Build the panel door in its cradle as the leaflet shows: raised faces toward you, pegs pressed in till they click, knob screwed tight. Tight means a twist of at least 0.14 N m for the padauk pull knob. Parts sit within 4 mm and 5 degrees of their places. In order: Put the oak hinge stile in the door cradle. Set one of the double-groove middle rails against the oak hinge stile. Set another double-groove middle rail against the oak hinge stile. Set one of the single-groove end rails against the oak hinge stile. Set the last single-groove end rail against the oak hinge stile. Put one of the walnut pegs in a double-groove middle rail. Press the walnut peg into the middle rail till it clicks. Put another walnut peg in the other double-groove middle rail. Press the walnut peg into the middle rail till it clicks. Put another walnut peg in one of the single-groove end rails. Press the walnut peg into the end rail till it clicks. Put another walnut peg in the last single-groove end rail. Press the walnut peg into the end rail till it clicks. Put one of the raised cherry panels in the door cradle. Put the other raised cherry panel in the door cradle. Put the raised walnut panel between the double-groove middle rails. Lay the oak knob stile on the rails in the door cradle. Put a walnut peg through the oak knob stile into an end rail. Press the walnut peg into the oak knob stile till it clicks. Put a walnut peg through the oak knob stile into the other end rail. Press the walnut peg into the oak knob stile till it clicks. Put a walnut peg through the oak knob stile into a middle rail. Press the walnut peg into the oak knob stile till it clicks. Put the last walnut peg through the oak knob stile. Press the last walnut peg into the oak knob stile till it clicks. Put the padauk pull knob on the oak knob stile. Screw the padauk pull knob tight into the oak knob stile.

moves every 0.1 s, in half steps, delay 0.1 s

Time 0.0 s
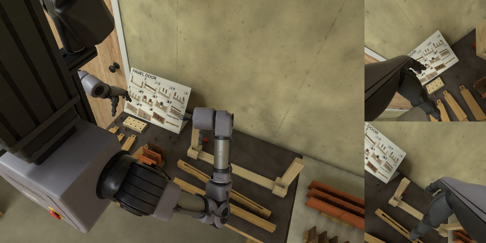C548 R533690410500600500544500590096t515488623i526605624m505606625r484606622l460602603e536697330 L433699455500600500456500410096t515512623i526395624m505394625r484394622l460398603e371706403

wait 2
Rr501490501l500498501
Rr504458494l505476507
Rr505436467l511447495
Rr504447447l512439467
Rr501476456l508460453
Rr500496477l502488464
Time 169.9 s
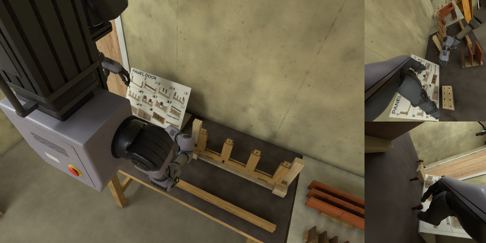C548 R490776473501578562412471538013t515527624i522566625m505543574r489540566l473538559e491712369 L422691488499600500400499494096t515512623i526395624m505394625r484394622l460398603e349687447

R500502500
Rt500502500i500499500
Rt500505500i500496500
hold
Rt500504500i500496500
Rt500504500i500496500
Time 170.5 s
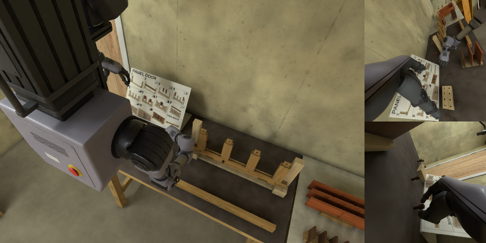C548 R491777473501578562412471538007t515531624i522562625m505543574r489540566l473538559e491712369 L422691488499600500400499494096t515512623i526395624m505394625r484394622l460398603e349687447

Rt500504500i500496500
Rt500504500i500496500
Rt500504500i500495500
Rt500502499i500497499m500500499
Rt501505498i500495498m500500497r500500497l500500498
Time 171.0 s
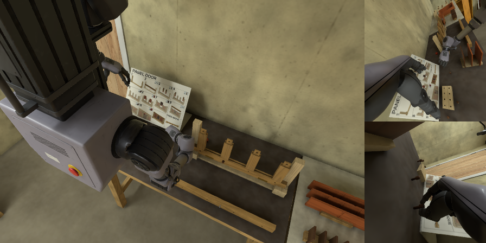C548 R491776473501578562412471538001t515535625i521559626m505543574r489540566l473538559e491712369 L422691488499600500400499494096t515512623i526395624m505394625r484394622l460398603e349687447

hold
Rt501508498i500493498m500500497r500500497l500500497
Rt501507499m500500497r500500497
Rm500500497l500500498
Rm500500497r500501497l500500498
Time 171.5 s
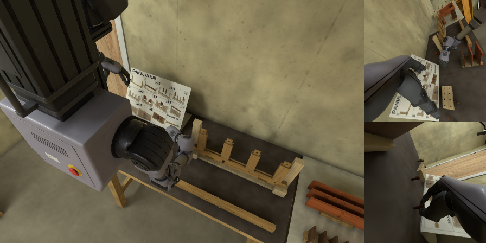C548 R491777473501578562412471538000t515535624i521558626m505543570r489540562l473538556e491712369 L422691488499600500400499494096t515512623i526395624m505394625r484394622l460398603e349687447

R500498500t501508497i499491497m500500497l500501498
R500492500t502512496i499487495m500500497r500501498l500501498
R500486498t502514496i499486495m500500497r500501498l500501498
R502474496500498498500r500501498l500501498
R506462492502498496500m500501498r500501498l500501498
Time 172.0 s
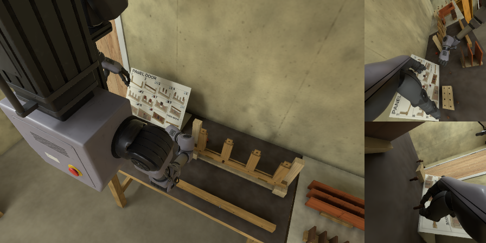C548 R491773473501578562412472537000t514536624i521557626m505543565r488542558l473539553e490713367 L422691488499600500400499494096t515512623i526395624m505394625r484394622l460398603e349687447

R515456477503494490500m500501498r500501498
R526460459503488486500
R539468444505482478500
R548476433506476472500
R553480423506474470500
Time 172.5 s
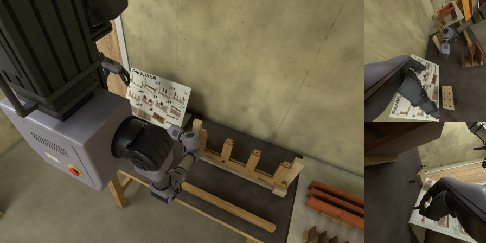C548 R499763460506575565404487524000t514536625i521558626m505544563r488543556l472540551e494715353 L422691488499600500400499494096t515512623i526395624m505394625r484394622l460398603e349687447

R555484425506474470500
R554488429506474470500
R556490431508474468500
R558494435508472466500
R557498443506472464500t504513495l500501499
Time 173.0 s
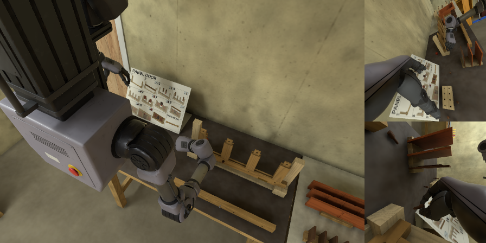C548 R513760442510569571401512502000t514536625i521557626m505544563r488543556l472540551e504713339 L422691488499600500400499494096t515512623i526395624m505394625r484394622l460398603e349687447

R559500445506470462500
R559502447508472464500
R561504446508472464500
R559504449506472464500
R563504452506472464500
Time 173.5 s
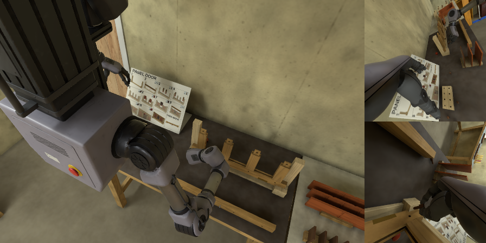C548 R531760426512559580416549476000t515536624i521558626m505544563r488543556l472541551e519706323 L422691488499600500400499494096t515512623i526395624m505394625r484394622l460398603e349687447

R567506452508472466500
R571510456508474468500
R572512460506476468500
R572512460506476468500
R572512460506476468500
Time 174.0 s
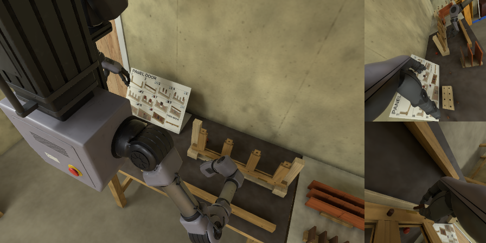C548 R548762415508552585440571463000t515536624i521558626m505544563r488543556l472541551e528699315 L422691488499600500400499494096t515512623i526395624m505394625r484394622l460398603e349687447

R572510462506476468500
R572510464506476468500
R574512466508476468500
R572510470508476470500
R570510470506478470500
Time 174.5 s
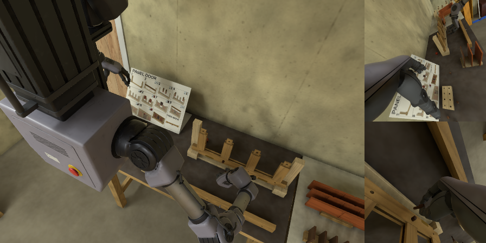C548 R568764405501545590473586457000t515536624i521558626m505544563r488543556l472541551e535691310 L422691488499600500400499494096t515512623i526395624m505394625r484394622l460398603e349687447

R568508472506478470500
R566508476506478472500
R563508480506482474500
R555508487505484478500
R540508496503488482500
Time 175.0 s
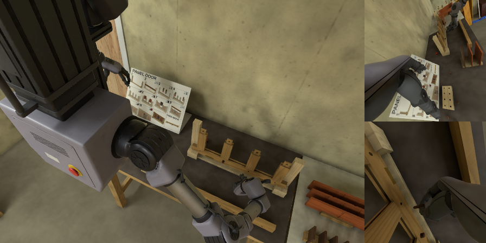C548 R587766398493540591507591460000t515538624i521556625m505544563r488543556l472541551e539688312 L422691488499600500400499494096t515512623i526395624m505394625r484394622l460398603e349687447

R528508508503494488500
R519508513500498494500
R511504513
R506502508500500500500
R502502504
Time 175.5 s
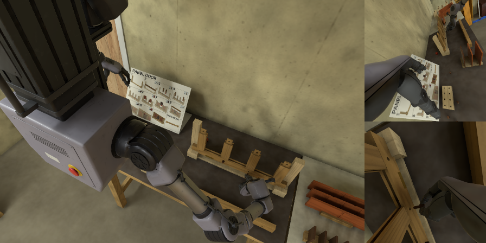C548 R592768401492540591514591461000t515538624i521556625m505544563r488543556l472541551e539690316 L422691488499600500400499494096t515512623i526395624m505394625r484394622l460398603e349687447

hold
hold
hold
R500500502
R502500504502498498500i499486494
R504500506504496498500t504512497
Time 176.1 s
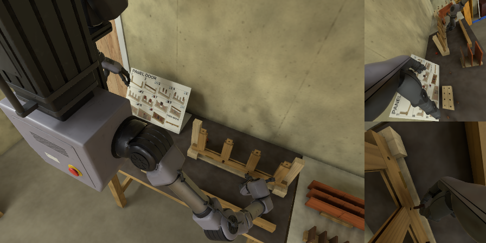C548 R592768401492539592514591462000t514537624i521557626m505544563r488543556l472541551e539691317 L422691488499600500400499494096t515512623i526395624m505394625r484394622l460398603e349687447

R504502506
R506500506502496500500
R504500506
R504500504
R502500504
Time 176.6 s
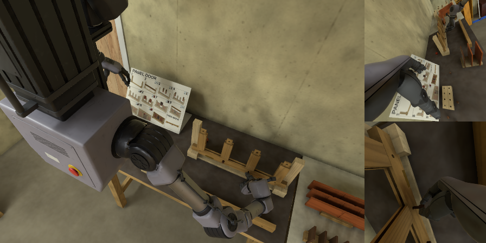C548 R593768403489538592515592464000t515535625i521556625m505544563r488543556l472541551e539692319 L422691488499600500400499494096t515512623i526395624m505394625r484394622l460398603e349687447

R502500506
R502500506
R504500506
R504500504
R504500506
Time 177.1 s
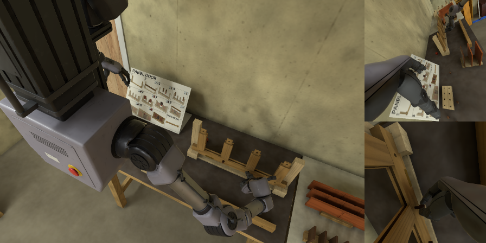C548 R594768404489538592515592464000t514535625i521556625m505544563r488543556l472541551e540692321 L422691488499600500400499494096t515512623i526395624m505394625r484394622l460398603e349687447

R500500500
hold
hold
hold
Rt505514495i499488495
hold
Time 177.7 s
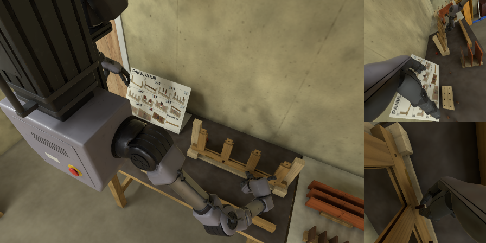C548 R594768404489538592516592464000t514535625i521556625m505544563r488543556l472541551e540692321 L422691488499600500400499494096t515512623i526395624m505394625r484394622l460398603e349687447

R500500502t506519493i499484493
R502500504t505520493i498482492
R504500508
R505500512500502498500
Rt504510497i499490496
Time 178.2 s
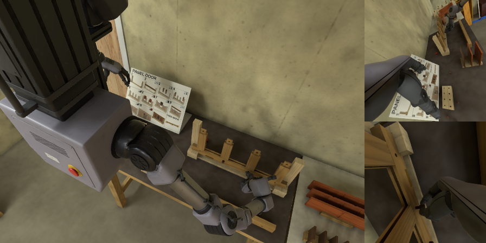C548 R594768405489538592515592464000t514536624i521557625m505544563r488543556l472541551e540692322 L422691488499600500400499494096t515512623i526395624m505394625r484394622l460398603e349687447

Rt501500500i500499500
R502498502t501499500i500501500
R500498500t501499500
R498498496t501499500i500501500
R495500490t501499500
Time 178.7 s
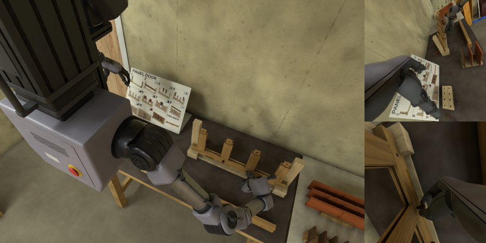C548 R594768405490538592516592464002t514534624i521559626m505544563r488543556l472541551e540693322 L422691488499600500400499494096t515512623i526395624m505394625r484394622l460398603e349687447

R493500486t500496500i500503500
R493500482t500497500i500503499
R493500482t501505500i500496500m500499511r500497510l501497509
R493500484500498502500t501506500
R497500490t501506500i500495500
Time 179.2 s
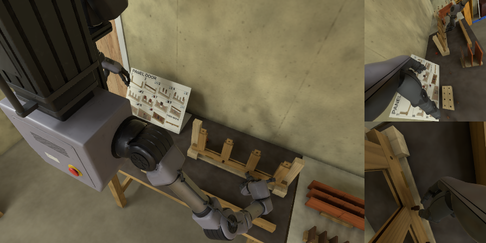C548 R592768401490538592516592464000t515535625i521558626m505543571r489540563l473538557e539691317 L422691488499600500400499494096t515512623i526395624m505394625r484394622l460398603e349687447

Rt500505500i499495500
R502500504t500505500i500494500
R504500508t500505500
R505500512t500505499i499494498
R505500512t501512496i499487495m500500498r500500498l500500498
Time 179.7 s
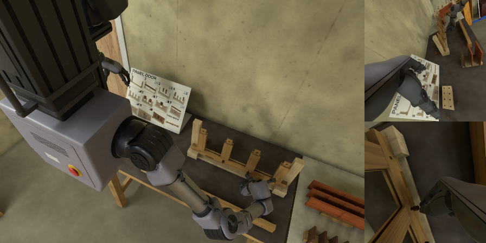C548 R593768402489538592515592464000t515541625i521552626m505543574r489540566l473538559e539691318 L422691488499600500400499494096t515512623i526395624m505394625r484394622l460398603e349687447

R505500512t502518492i498481491m500500497r500500497
R507500514t502513495i499486494m500500497l500500497
R509498519t502506498i499492497m500500497r500500497
R509498521m500500497l500500498
R509498525r500501498l500501498
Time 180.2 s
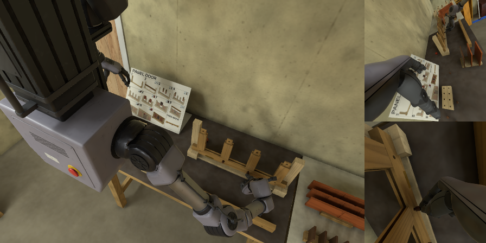C548 R594769403489538592515592463000t512543624i521550625m505544570r489540562l473538556e540692321 L422691488499600500400499494096t515512623i526395624m505394625r484394622l460398603e349687447

R508496527l500501499
R508496529
hold
hold
hold
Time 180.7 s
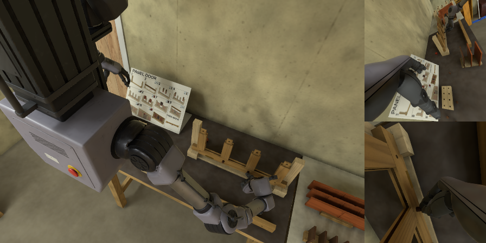C548 R595769404489539592515592463000t510542624i521549625m505544568r489541561l473539555e540693323 L422691488499600500400499494096t515512623i526395624m505394625r484394622l460398603e349687447

R501496516
R497496510m500500501
R488496499502502500500t505502499i500498499m500500502r500500502l500500501
R477496487500504504500t504501500i500500499m500500504r500499504l500499503
R459494480497506510500t503494500i501506500m500500505r500499505l500499504
R447492475495510514500t502491500i501510500
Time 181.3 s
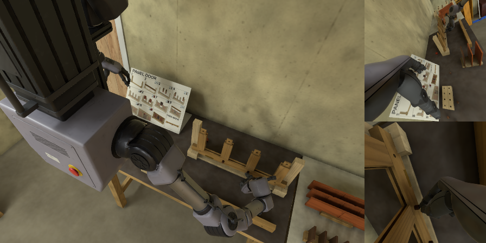C548 R592768404490538592514592463000t513542624i521550625m505543570r489541563l473538556e540692319 L422691488499600500400499493096t515512623i526395624m505394625r484394622l460398603e349687447

R439488480493514518500t502488501i501512501
R431486486493516524500t500488501i501512501
R428484490492518526500
R422484491490518527500t500496500
R420484491490518527500
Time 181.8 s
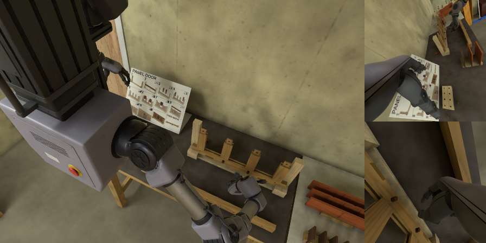C548 R575765399496542590492590457011t515528625i522565626m505543574r489540566l473538559e538687307 L422691488499600500400499494096t515512623i526395624m505394625r484394622l460398603e349687447

R420484491490518527500
R418484489490520529500
R418484491490520529500
R414486493490520529500
R410490493490520529500
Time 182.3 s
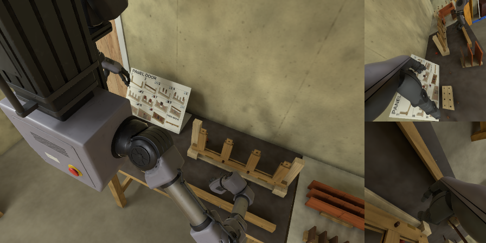C548 R553761396501550586460580454013t515527625i522566626m505543574r489540566l473538559e536683300 L422691488499600500400499494096t515512623i526395624m505394625r484394622l460398603e349687447

R406494494490520529500
R404496494490520529500
R406498496490520529500
R404498496490520529500
R402498496490520529500
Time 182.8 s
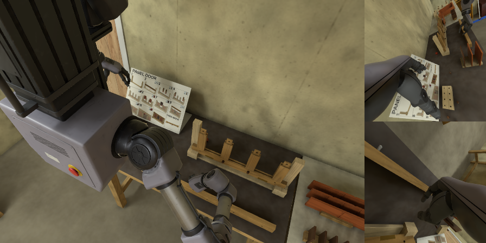C548 R528759394504559581432561459013t515527625i522566626m505543574r489540566l473538559e527687296 L422691488499600500400499494096t515512623i526395624m505394625r484394622l460398603e349687447

R406498496490520529500
R414500497490518527500
R430500498493514524500
R452500497495510516500
R470498498495506510500
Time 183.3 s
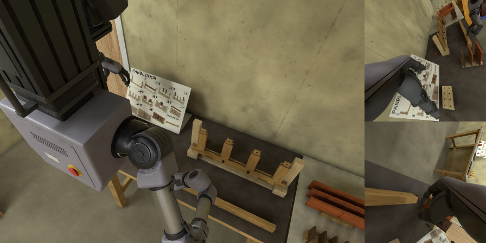C548 R504759394502566575413538469013t515527625i522566626m505543574r489540566l473538559e511694294 L422691488499600500400499494096t515512623i526395624m505394625r484394622l460398603e349687447

R486498501
hold
hold
hold
B499503500
B496512500
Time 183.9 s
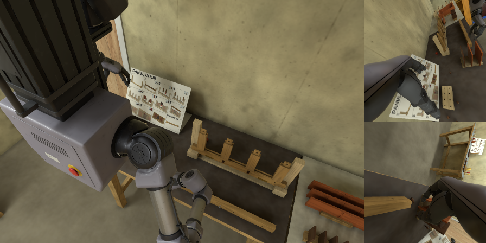C548 R500759393501567574411534471013t515527625i522566626m505543574r489540566l473538559e507695293 L422691488499600500400499494096t515512623i526395624m505394625r484394622l460398603e349687447

B492526501
B488539501
B486548501
B484554501
B483557501
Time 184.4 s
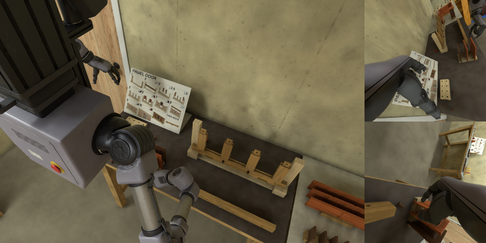C548 R484759396501567574411534470013t515527625i522566626m505543574r489540566l473538559e491695296 L406691491499600500400499493096t515512623i526395624m505394625r484394622l460398603e333687450

B483556501
B484552501
B486546501
B489535500
B493523500
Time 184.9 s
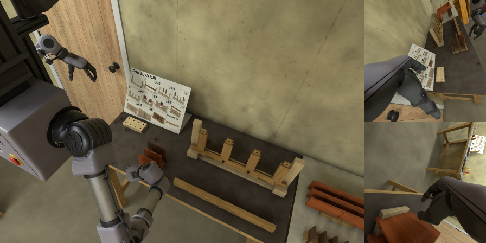C548 R451759402501567574411534470013t515527625i522566626m505543574r489540566l473538559e457695302 L372691496499600500400499493096t515512623i526395624m505394625r484394622l460398603e298687455

B497509500
hold
hold
hold
hold
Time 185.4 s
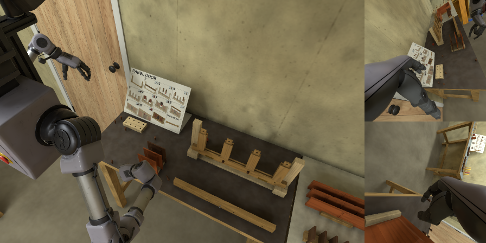C548 R448759402501567574411534470013t515527625i522566626m505543574r489540566l473538559e455695302 L369691497499600500400499493096t515512623i526395624m505394625r484394622l460398603e296687455

hold
R496500504498502504500
R487500509498506508500
R475502519495512516500
R464504526493516524500
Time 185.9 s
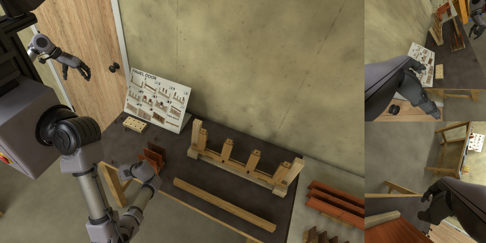C548 R446759403500568573409531471013t515527625i522566626m505543574r489540566l473538559e454696303 L369691497499600500400499493096t515512623i526395624m505394625r484394622l460398603e296687455

R452506535490520531500
R443508541488524535500
R437510544486526535500
R435510546486526535500
R433510546488524533500
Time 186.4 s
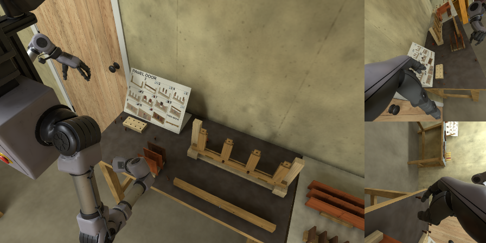C548 R433761413494574567401502489013t515527625i522566626m505543574r489540566l473538559e439705313 L369691497499600500400499493096t515512623i526395624m505394625r484394622l460398603e296687455

R431512544488522529500
R435512542490520525500
R448510535493516522500
R465508524493510516500
R477504515495506510500
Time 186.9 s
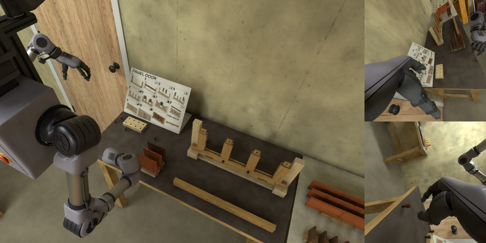C548 R415765424486578561404475510013t515527625i522566626m505543574r489540566l473538559e421710325 L368691497499600500400499493096t515512623i526395624m505394625r484394622l460398603e296687455

hold
R498500500
hold
hold
R502508500
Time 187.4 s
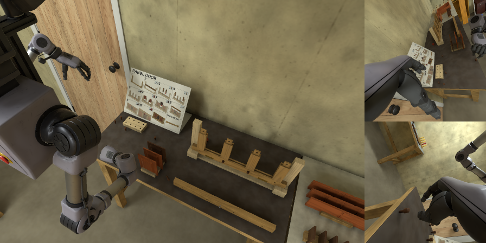C548 R412765426485578560405471513013t515527625i522566626m505543574r489540566l473538559e418710327 L369691497499600500400499493096t515512623i526395624m505394625r484394622l460398603e296687455

R502516500500502500500
R502526502
R500536500
R500536500502500500500
R500532500
